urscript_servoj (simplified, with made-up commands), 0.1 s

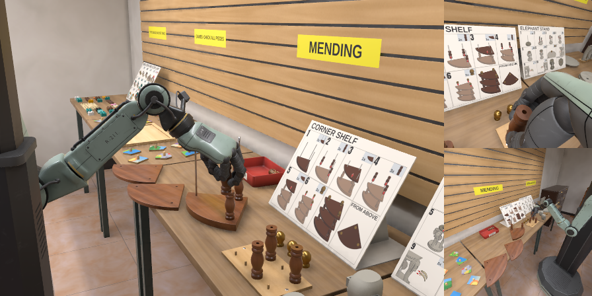R joints 85 3 126 -10 -87 47, 126 -512 203, 32 -25 -91, -60 -80 1, 17, tips 19 39 148, 30 73 149, 7 75 149, -13 51 68. Torso joints 668. Base. Camera -854 -305 576, 94 -19 -29, -20 -98 0
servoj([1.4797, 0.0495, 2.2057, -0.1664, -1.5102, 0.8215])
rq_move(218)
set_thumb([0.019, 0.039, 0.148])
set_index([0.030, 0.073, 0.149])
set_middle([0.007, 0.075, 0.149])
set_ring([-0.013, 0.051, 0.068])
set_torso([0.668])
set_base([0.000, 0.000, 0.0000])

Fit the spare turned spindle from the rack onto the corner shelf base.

servoj([1.4031, 0.1000, 2.2657, -0.1923, -1.6333, 0.8325])
rq_move(251)
set_thumb([0.020, 0.062, 0.140])
set_index([0.029, 0.064, 0.146])
set_middle([0.007, 0.061, 0.143])
